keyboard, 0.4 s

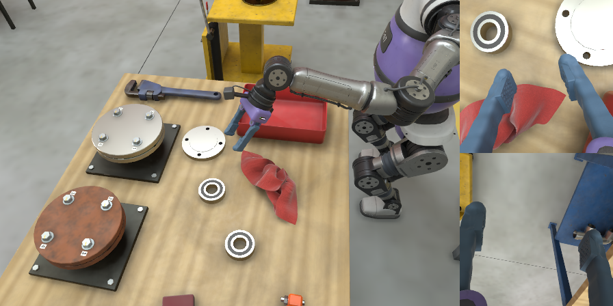R 260 608 1239, 0 100 0, -20 0 -98, 100. L -30 712 644, -53 82 -23, -36 3 93, 48. Camera 809, -5 77 64, 100 6 0

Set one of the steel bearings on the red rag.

L> a38 r6 s73 k4 q5 j11 z48
